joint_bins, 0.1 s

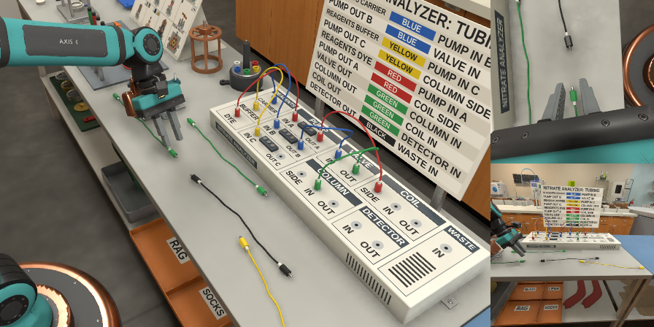R joints -8 -9 121 -27 73 -74, 542 -30 69, 1 -44 -90, -100 -3 0, 25. Camera 105 -848 769, 48 59 -65, 78 -63 0

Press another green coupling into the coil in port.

124 129 130 123 127 131 57
